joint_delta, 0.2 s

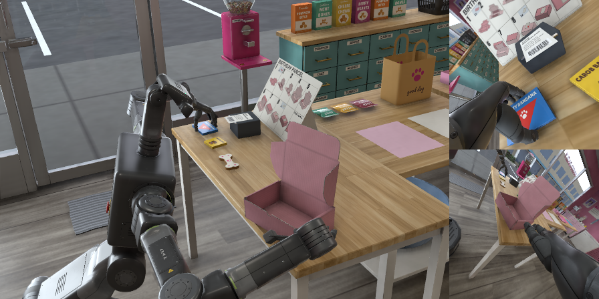R joints 87 81 -56 94 128 -80 -55, 466 -369 903, 6 16 -98, 34 92 18, 30, tips 55 104 74, 27 143 97, 5 153 102, -18 145 97, -40 123 85. L joints 74 101 -78 49 131 -51 -45, 318 817 777, 0 0 -100, -95 -32 0, 80, tips 15 -1 124, 21 -99 126, 4 -93 125, -12 -94 122, -28 -93 108. Torso joints 132. Base. Camera 152 -1347 1738, 10 89 -45, 99 -14 -5

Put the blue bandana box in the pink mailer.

Ri500500500m500501499r500500500 L500500500500500500500481t500481500i500504501m500505499r500501500l500498499 B500500500
